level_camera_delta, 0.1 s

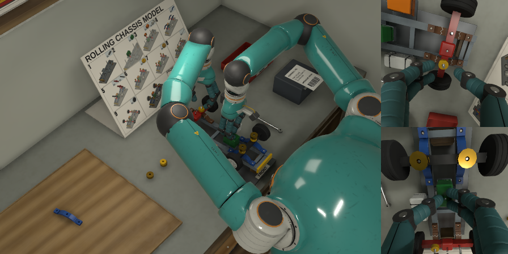R 112 1204 1072, -1 100 0, -62 -1 -79, 4, tips 0 -11 145, 12 11 147, -12 11 146. L 19 1180 1183, 0 100 -1, -88 0 48, 30, tips 0 24 146, 12 -23 147, -12 -23 147. Base. Camera 1315, -1 74 67, 100 1 0

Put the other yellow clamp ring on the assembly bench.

R501512501500500499509t500495503i500506503m500500500 L499509501500500500501t500500500i500501500m500500500 B500500500
